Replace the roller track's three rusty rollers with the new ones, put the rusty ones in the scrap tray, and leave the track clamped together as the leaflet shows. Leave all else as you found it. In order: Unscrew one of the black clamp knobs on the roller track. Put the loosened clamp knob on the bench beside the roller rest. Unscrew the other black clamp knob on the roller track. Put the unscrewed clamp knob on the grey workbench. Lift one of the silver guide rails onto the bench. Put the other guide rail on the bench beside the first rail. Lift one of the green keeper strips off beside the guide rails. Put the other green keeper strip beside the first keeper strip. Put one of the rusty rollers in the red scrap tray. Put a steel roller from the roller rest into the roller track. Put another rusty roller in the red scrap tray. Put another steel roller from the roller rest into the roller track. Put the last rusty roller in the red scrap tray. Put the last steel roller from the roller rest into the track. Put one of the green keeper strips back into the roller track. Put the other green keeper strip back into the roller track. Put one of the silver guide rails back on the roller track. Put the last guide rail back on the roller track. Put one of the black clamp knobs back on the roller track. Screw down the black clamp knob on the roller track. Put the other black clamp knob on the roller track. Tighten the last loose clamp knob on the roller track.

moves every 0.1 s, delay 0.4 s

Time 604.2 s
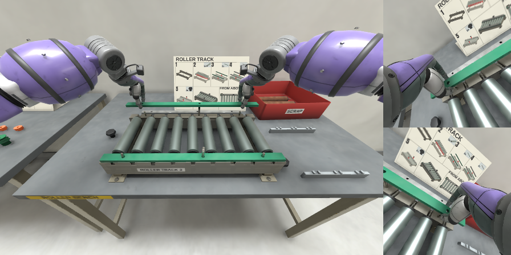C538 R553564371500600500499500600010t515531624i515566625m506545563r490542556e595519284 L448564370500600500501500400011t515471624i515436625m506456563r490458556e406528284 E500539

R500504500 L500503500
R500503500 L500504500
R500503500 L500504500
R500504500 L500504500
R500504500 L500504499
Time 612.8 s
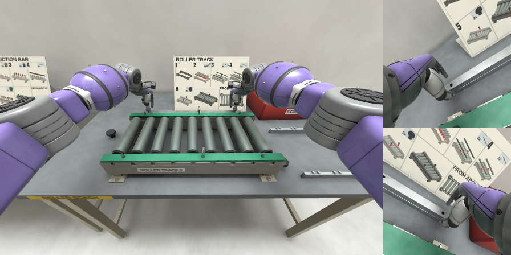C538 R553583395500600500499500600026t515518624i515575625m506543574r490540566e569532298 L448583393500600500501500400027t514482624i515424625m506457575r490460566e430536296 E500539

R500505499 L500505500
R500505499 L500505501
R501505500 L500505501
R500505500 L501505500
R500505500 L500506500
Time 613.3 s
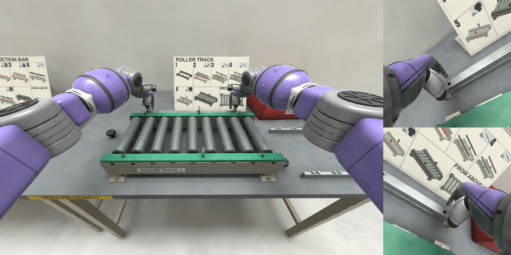C538 R553586395500600500499500600026t515518624i515575625m506543574r490540566e569533298 L448586393500600500501500400027t514482624i515424625m506457575r490460566e430537296 E500539

R500505500 L499506499
R500504500 L500504499
hold
hold
hold
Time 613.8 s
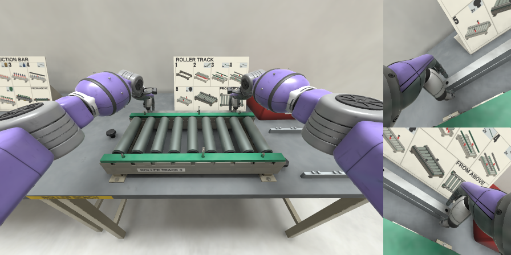C538 R553589395500600500499500600026t515518624i515575625m506543574r490540566e569535297 L448589393500600500501500400027t514482624i515424625m506457575r490460566e431539296 E500539

Rt500505500i500496500 Lt501495500i500504500
hold
Rt500505500i500496500 Li500504500
Rt500504500i500496500 Lt500496500i500504500
Rt500504500i500496500 Li500504500
Rt500504500i500496500 Lt500497500i500504500
Rt500504500i500496500 Lt500497500i500504500
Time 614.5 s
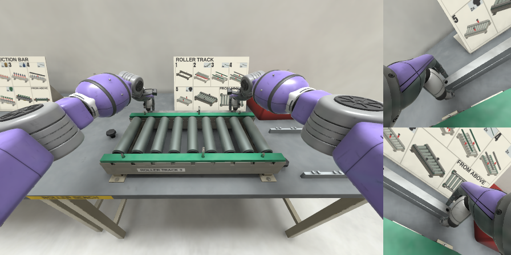C538 R553589395500600500499500600022t515521624i515572625m506543574r490540566e569535297 L448590393500600500501500400022t515479624i515427625m506457575r490460566e431539296 E500539

Rt500504500i500496500 Lt500496500i500504500
Rt500504500i500496500 Li500504500
Rt500504500i500496500 Lt500496500i500504500
Rt500504500i500495500 Lt500496500i499500500
Rt500506498i501494498m500500499 Li500499500
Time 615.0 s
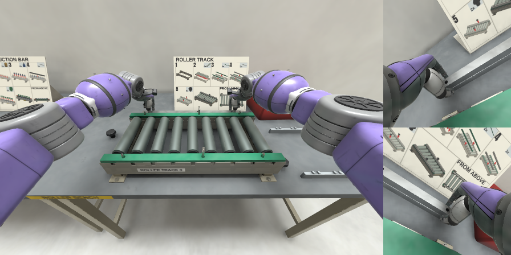C538 R553589395500600500499500600014t515527624i515567625m506543574r490540566e569535297 L448590393500600500501500400015t515475624i515432625m506457575r490460566e431539296 E500539

Rt502517494i503483494m500500497r500500498 Lt500501500i500502500
Rt503527489i505473488r500500497 Lt501490497i502513497m500500498r500500499
Rt503529487i505472487m500500497 Lt502479492i504524491m500500497r500500497
Rt503529488i505471487m500500497r500500497 Lt503470488i505530487m500500497
Rm500500497r500500497 Lm500500497r500500497
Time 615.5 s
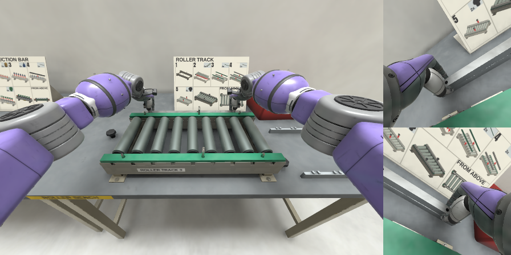C538 R553589395500600500499500600008t515530624i515564625m507543574r490540566e569535297 L448589393500600500501500400010t515470624i515434626m506457575r490460566e431539296 E500539

Rm500500497 Lm500500497r500500497
Rm500500497r500500497 Lm500500497
L501500500500500499500m500500497r500500497
Rm500500497r500501497
Lm500500497r500499497
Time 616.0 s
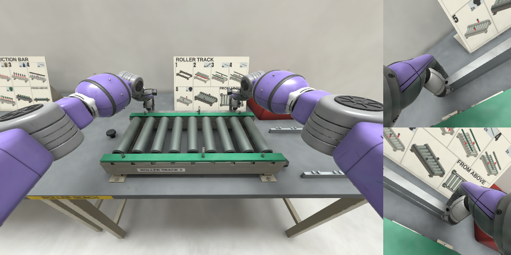C538 R553590395500600500499500600006t515532624i516562625m507544569r490540561e569535297 L448590393500600500501500400006t516468624i517438625m507457571r490459562e431539296 E500539

Rm500500497r500501498
Lm500500497r500499498
hold
R499498500m500501499r500502499 L500499500t503471488m500499498r500499499
R499497500 L500497500
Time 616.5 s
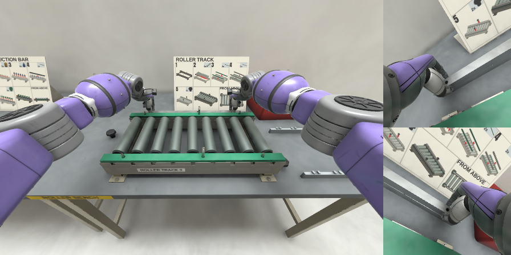C538 R553590395500600500499500600006t515532624i516562625m507544565r490541557e569535297 L448590393500600500502500400006t516468624i517438625m507457566r490459558e430539296 E500539

R499495500 L501495500
R500493500 L501493500
R500493500 L501492500
R500493500 L501493500
R500493500 L500493500
R499493499 L500493500
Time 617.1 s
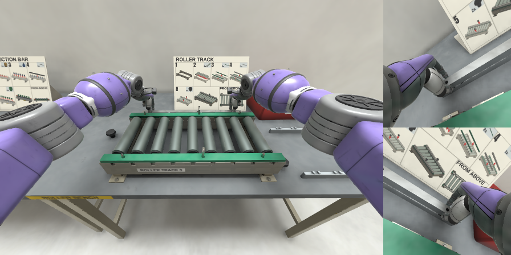C538 R553588395500600500499500600007t515532624i516562625m507545563r490543556e569535297 L448588393500600500502500400007t516468624i517437625m507456564r490457556e430539296 E500539

R499493499 L500493499
R500494500 L501493499
R500495500 L501495500
hold
hold
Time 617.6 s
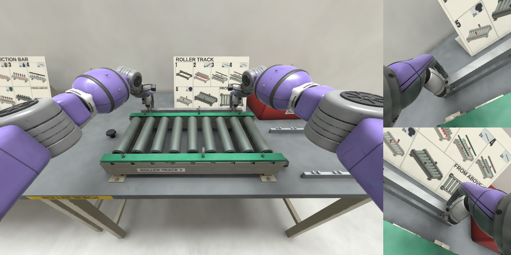C538 R553585394500600500499500600007t515532624i516562625m507545563r490543556e570533297 L448585393500600500502500400007t516468624i517437625m507456563r490457556e430537296 E500539

Lt504472488i504529487m500499499r500499499
hold
R499498499 L500497499
R499496499 L500495499
R500492500 L500492500
R500489500 L500490500
R500486500 L500486500
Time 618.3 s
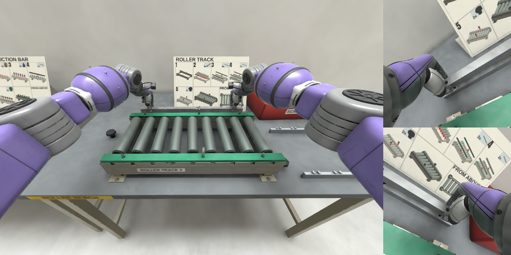C538 R553584395500600500499500600007t515532624i516562625m507545563r490543556e570533297 L448584393500600500501500400007t515468624i515438625m507455563r490457555e430537296 E500539

R500482500 L500482500
R499478500 L500478500
R500475499 L500475500
R500472499 L500473500
R501472499 L501472500
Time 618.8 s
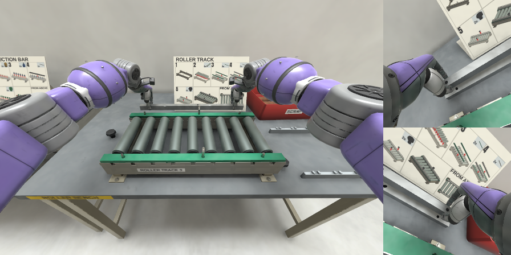C538 R553578395500600500499500600007t515532624i516562625m507545563r490543556e570531297 L448578393501600500501500400007t515468624i515438625m507455563r490457555e430535296 E500539

R500472499 L500473498
R500473497e501483498 L500473496
R499478491 L499477491e488488496
R500484482t505529488 L500484482
R500489476 L500490476
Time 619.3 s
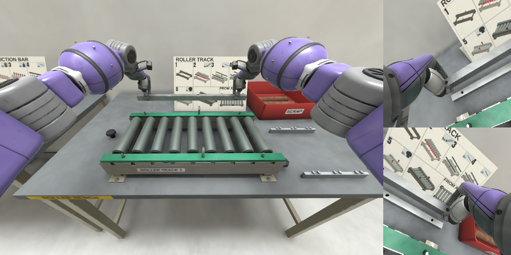C539 R551567391500600500500500600007t515532624i516562625m507545563r490543556e566527294 L446567391501600500500500400007t515468624i515438625m507455563r490456555e428531295 E500539

R501497473 L500497473
R500499473 L500499474
R500499472 L500500473
R500499472 L500500472
R500500472 L500500473
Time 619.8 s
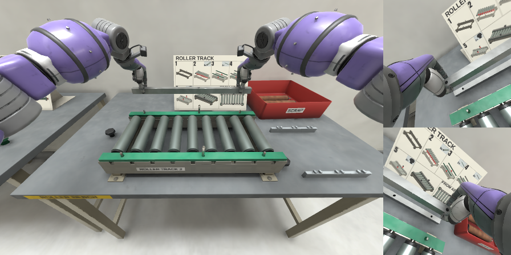C539 R551557383500600500500500600007t516532624i516562625m507545563r490543556e575518289 L446557382500600501500501400007t516468624i515438625m507455563r490456555e419525291 E500539

R500500472 L500499474
R501499473 L501499474
R501499473 L501499474e484498487
R500499473 L500499473
R500499473 L500499473
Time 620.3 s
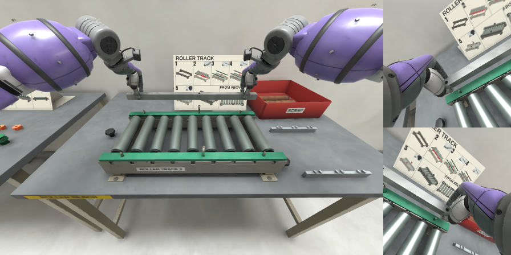C538 R553554371500600500499500600007t516532624i516562625m507545563r490543556e594514284 L448554370500600501501501400007t516468624i515438625m507455563r490456555e408524285 E500539

R500499474 L500500474
R500499474 L500500473
R500499474 L500499473
R500499473e512498485 L500499473
R499499474 L500499474
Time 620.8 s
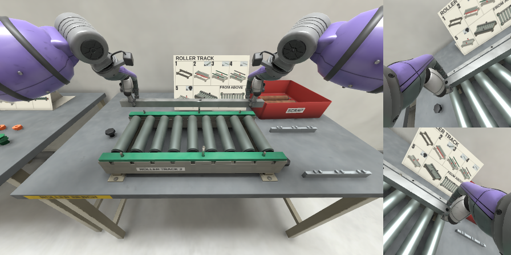C538 R554554356500600500499500600007t516532624i516562625m507545563r490543556e604515276 L448554355500600501501501400007t516468624i515438625m507455563r490456555e399524277 E500539

R499499474 L500499474
R500500473 L501499474e491496487
R500499473 L501499473
R500500473 L501500473
R500501473 L500502473
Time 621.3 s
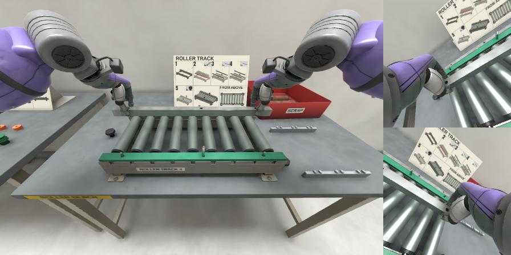C539 R551557338500600500500500600007t516532624i516562625m507545563r490543556e607518264 L446557338500600501500501400007t516468624i515438625m507455563r490456555e388528268 E500539

R500499474 L501499474
R500499473 L501499473
R500499473 L500499473
R500500475 L500500475
R500502478 L500502479
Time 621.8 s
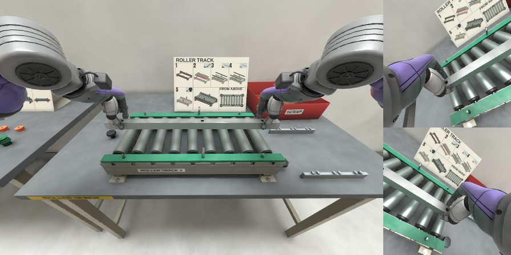C538 R550554326500600500500500600007t516532624i516562625m507545563r490543556e611514259 L445554327501600501500501400007t516468624i515438625m507455563r490456555e382524264 E500539

R500505484 L501505485
R500508491 L501508491
R500508496 L500509496
R500507499 L500507498
R500504500 L500503500
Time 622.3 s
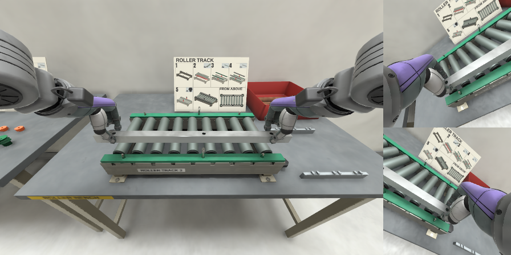C538 R550555313500600500500500600007t516532624i516562625m507545563r490543556e615517252 L445555313501600501500501400007t516468624i515438625m507455563r490456555e378524257 E500539

hold
L500500500
hold
hold
hold
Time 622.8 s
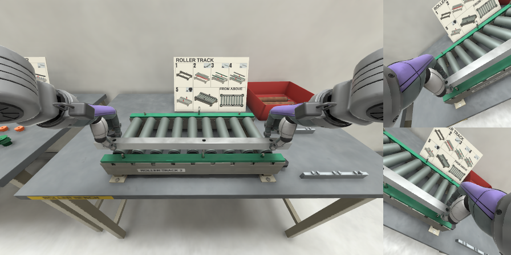C538 R550558311500600500500500600007t516532624i516562625m507545563r490543556e616518250 L445558312501600500500500400007t516468624i515438625m507455563r490456555e377525255 E500539

R500500500 L500500500
R500502500 L501502500
R500503500 L501503500
R500503500t503529488 L500503499
R500503500 L500503499
R500504500 L500503500
R500504500 L500503500
R500503499 L500503500
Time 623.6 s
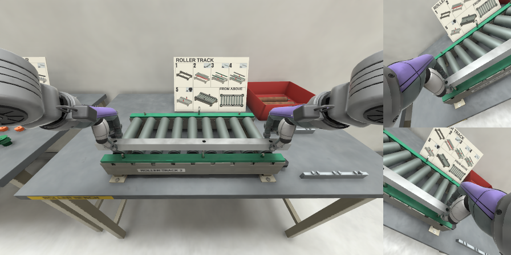C538 R550559312500600500500500600007t516532624i516562625m507545563r490543556e616519250 L445559312500600500500500400007t516468624i515438625m507455563r490456555e377526255 E500539

R500503499 L500504499
R500503499 L500503499
R499503499 L500503499
R499503499 L500503499
R500503499 L500503500
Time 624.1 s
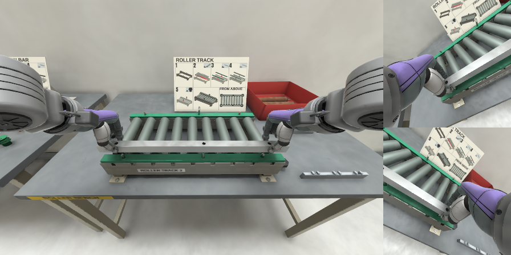C538 R550561312500600500500500600007t516532624i516562625m507545563r490543556e616519250 L445561312501600500500500400007t516468624i515438625m507455563r490456555e377527255 E500539

R500504499 L500503500
R500504499 L501503499
R500503500 L500503499
R500503500 L500503500
R500499499 L500499500
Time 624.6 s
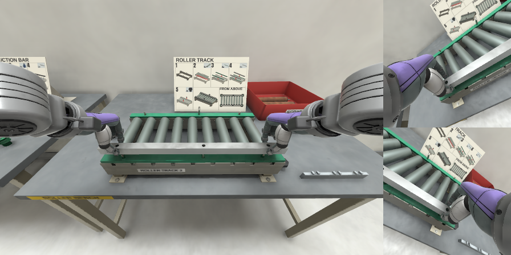C538 R550563311500600500500500600007t516532624i516562625m507545563r490543556e617520250 L445564312501600500500500400007t516468624i515438625m507455563r490456555e377527254 E500539

hold
hold
hold
hold
hold
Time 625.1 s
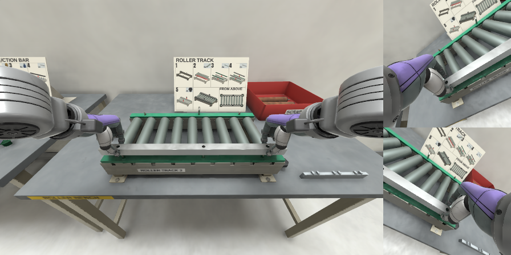C538 R550564312500600500500500600007t516532624i516562625m507545563r490543556e617521250 L445564312501600500500500400007t516468624i515438625m507455563r490456555e377528254 E500539

R500500500
R500501500 L500501500
R500502500 L501502500
R501503500 L501503500
R500500500 L500499500
R500499500 L500499500
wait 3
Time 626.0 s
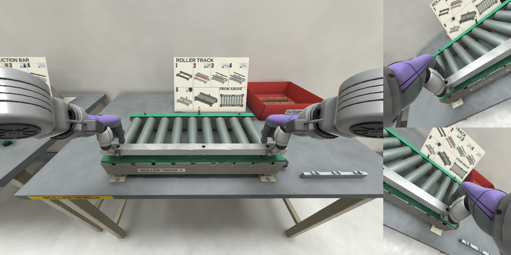C538 R550564312500600500500500600007t516532624i516562625m507545563r490543556e617521250 L445565312501600500500500400007t516468624i515438625m507455563r490456555e377528255 E500539

R500500500
hold
L500499500
R500499500 L500498500
R501499501 L501498500
hold
R501500501 L501500501
R500501500 L500502501
R500502500 L500503500
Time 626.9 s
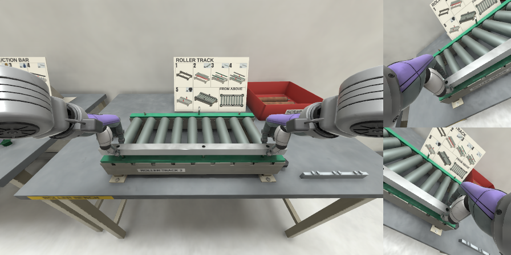C538 R550564312500600500500500600007t516532624i516562625m507545563r490543556e617521250 L445564312501600500500500400007t516468624i515438625m507455563r490456555e377528254 E500539

R500503500 L500503499
R500499500 L500499500t503472488
hold
R500500500
hold
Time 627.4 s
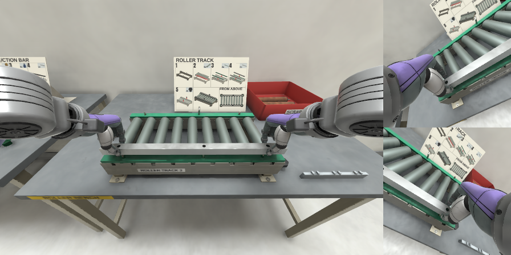C538 R550564312500600500500500600007t516532624i516562625m507545563r490543556e617521250 L445565312501600500500500400007t516468624i515438625m507455563r490456555e377528255 E500539

hold
L500500500
hold
L500500499
R499500499
L499500499
hold
R499500500
hold
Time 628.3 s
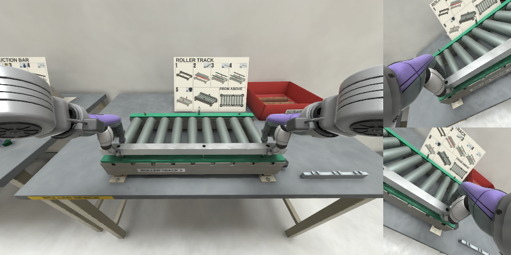C538 R550564312500600500500500600007t516532624i516562625m507545563r490543556e617521250 L445564312501600500500500400007t516468624i515438625m507455563r490456555e377528255 E500539

R500501500 L499500500
R500502500 L500502500
R500502500 L500503500
R500502500 L500502500
R500503500 L500502500
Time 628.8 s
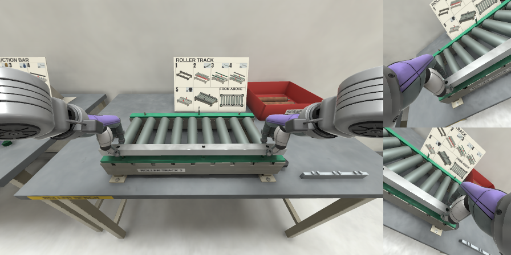C538 R550565312500600500500500600007t516532624i516562625m507545563r490543556e617521250 L445565312501600500500500400007t516468624i515438625m507455563r490456555e377528254 E500539

R500503500 L500503500
R500502500 L500503500
R500502500 L500502499
R500503500 L500502499
R500503499 L500502500
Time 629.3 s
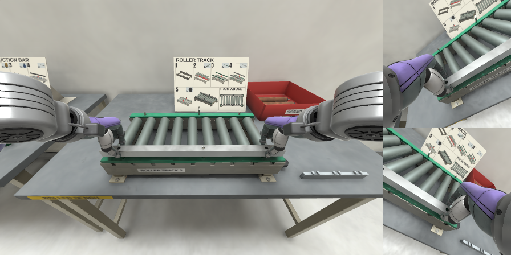C538 R550566312500600500500500600007t516532624i516562625m507545563r490543556e617521250 L445566312501600500500500400007t516468624i515438625m507455563r490456555e377529254 E500539

R500503499 L500503500
R500502500 L500503500
R500502500 L500502500
R500503500 L500502500
R500503500 L500502500
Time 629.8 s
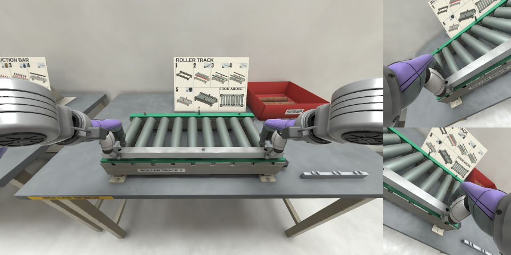C538 R550568312500600500500500600007t516532624i516562625m507545563r490543556e617522250 L445568312501600500500500400007t516468624i515438625m507455563r490456555e377529254 E500539

R500502500 L500502500
R500502500 L500503500
R500503500 L500503500
R500504500 L500502500
R500505500 L500503500
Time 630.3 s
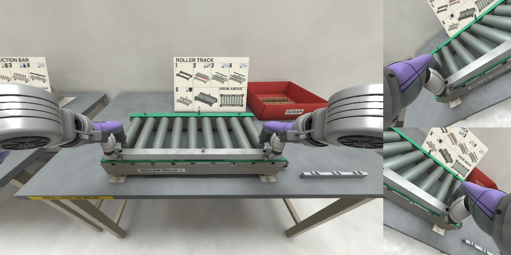C538 R550570312500600500500500600007t516532624i516562625m507545563r490543556e617523250 L445570312501600500500500400007t516468624i515438625m507455563r490456555e376530254 E500539

R500499500 L500499500
L500499500
hold
hold
hold
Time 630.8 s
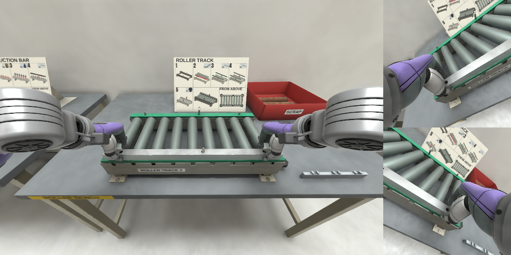C538 R550570312500600500500500600007t516532624i516562625m507545563r490543556e617523250 L445571312501600501500501400007t516468624i515437625m507455563r490456555e376530254 E500539

hold
R500501500t501516494i502483494 L500500500t501484494i503517494
Rt500502500i500498500 Lt500498500i500502500
Rt500499500i500501500 Lt500501500i500499500
Rt500499500i500502500 Lt500501500i500498500
Rt500499500i500502500 Lt500501500i500498500
Rt500498500i500502500 Lt500502500i500498500
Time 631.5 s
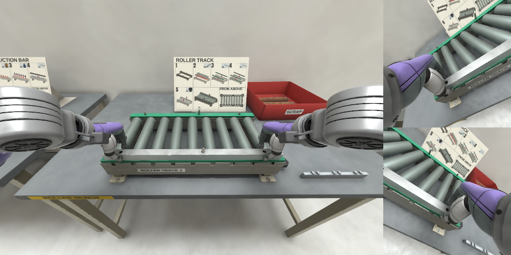C538 R550570312500600500500500600007t516531624i516562625m507545563r490543556e617523250 L445570312501600500500500400008t515469624i515437625m507455563r490456555e376530254 E500539

Rt500491500i500508500m500499504r500499503 Lt500509500i500493500m500500502r500502503
Rt500489500i500509500m500500506r500499505 Lt500511500i500491500m500502507r500501505
Rt500492500i500507500m500500506r500499505 Lt500508500i500493500m500501506r500501505
Rt499497500m499500506r500499505 Lm500500506r500501506
Rm499499505r500499505 Lm500500506r500501505
Rm500499504r500499504 Lr500501504
